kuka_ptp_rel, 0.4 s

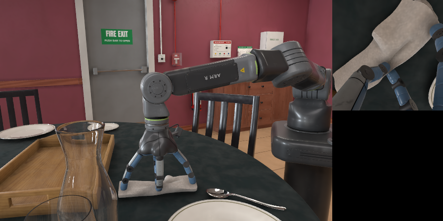R joints -76 73 -61 51 -121 -80 91, 417 521 36, -1 1 -100, -52 85 1, 0, tips 0 -5 148, 90 0 145, -1 10 149, -90 0 145. Camera 172 1019 347, 39 -90 -21, -92 -40 -2

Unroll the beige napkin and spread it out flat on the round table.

GRIP(135.3)
SET_thumb({thumb_x 0.0, thumb_y -101.1, thumb_z 17.8})
SET_index({index_x 19.0, index_y 0.0, index_z -11.6})
SET_middle({middle_x 0.2, middle_y 103.8, middle_z 28.9})
SET_ring({ring_x -20.6, ring_y 0.0, ring_z -12.4})
